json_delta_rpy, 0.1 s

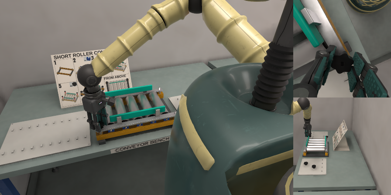R 509 294 98, 0 1 -100, -69 72 0, 36. Base. Camera -157 282 659, 79 -24 -56, -31 -95 -2

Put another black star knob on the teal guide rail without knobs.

{"arm": {"rotation": {"roll": 0.1, "pitch": -0.1, "yaw": -11.8}, "grip": 0.24}}
